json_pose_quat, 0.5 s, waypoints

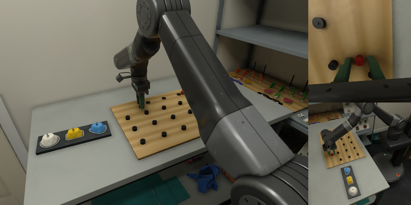R 732 23 31, 0 1 -100, 100 -1 0, 36. Base. Camera -32 250 519, 80 -31 -52, -37 -93 -2
{"arm": {"position": [0.732, 0.023, 0.031], "rotation": [0.001, -0.710, -0.704, -0.003], "gripper": 0.036}, "base": [0.000, 0.000, 0.000]}

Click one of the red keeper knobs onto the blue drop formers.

{"arm": {"position": [0.732, 0.023, 0.033], "gripper": 0.011}}
